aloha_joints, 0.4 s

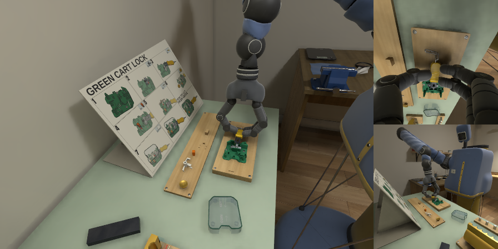R joints 126 26 -117 136 -45 10 22, 502 30 38, 0 27 -96, -100 2 1, 15, tips 0 -20 159, 15 17 160, -15 16 160. Torso joints 531. Camera 487 543 475, 28 -74 -62, -95 -30 -8
[2.193, 0.449, -2.042, 2.381, -0.789, 0.171, 0.376, 0.10, 0.000, -0.020, 0.159, 0.015, 0.017, 0.160, -0.015, 0.016, 0.160, 0.531]

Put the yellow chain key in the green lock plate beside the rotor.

[2.183, 0.448, -2.046, 2.369, -0.790, 0.190, 0.358, 0.00, 0.000, -0.013, 0.155, 0.015, 0.010, 0.157, -0.015, 0.013, 0.159, 0.531]
